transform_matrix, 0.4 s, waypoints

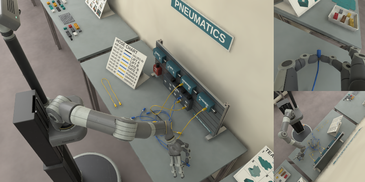R 713 -294 61, 36 -64 -68, -79 -60 14, 6, tips 0 -17 158, 30 97 176, 0 12 161, -30 97 176. Base. Camera 298 -835 1515, 14 63 -76, 97 -24 -2
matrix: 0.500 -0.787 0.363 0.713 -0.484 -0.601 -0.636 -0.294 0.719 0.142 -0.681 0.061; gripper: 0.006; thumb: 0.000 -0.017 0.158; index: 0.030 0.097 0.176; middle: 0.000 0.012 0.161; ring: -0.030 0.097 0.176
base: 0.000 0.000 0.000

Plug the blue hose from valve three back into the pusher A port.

matrix: 0.517 -0.624 0.587 0.717 -0.177 -0.748 -0.639 -0.242 0.838 0.226 -0.497 0.119; gripper: 0.000; thumb: 0.000 -0.005 0.151; index: 0.030 0.095 0.176; middle: 0.000 -0.007 0.149; ring: -0.030 0.094 0.176
